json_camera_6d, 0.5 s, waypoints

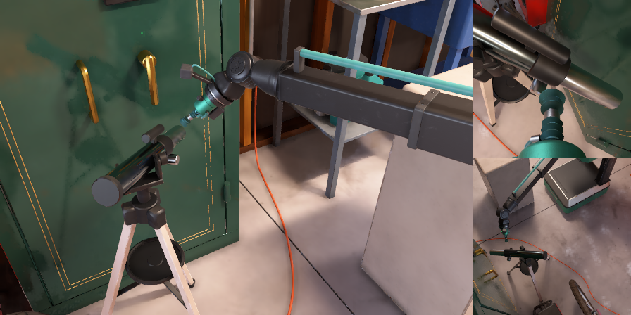R -122 -79 1043, -73 55 40, -28 -78 56, 40. Camera 1340, 0 -78 -62
{"arm": {"position": [-0.122, -0.079, 1.043], "rotation": [-0.617, -0.298, -0.728, -0.282, -0.780, 0.558], "gripper": 0.040}}

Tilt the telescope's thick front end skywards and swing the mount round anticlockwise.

{"arm": {"position": [-0.091, -0.122, 1.010], "rotation": [-0.617, -0.297, -0.729, -0.283, -0.780, 0.558], "gripper": 0.040}}
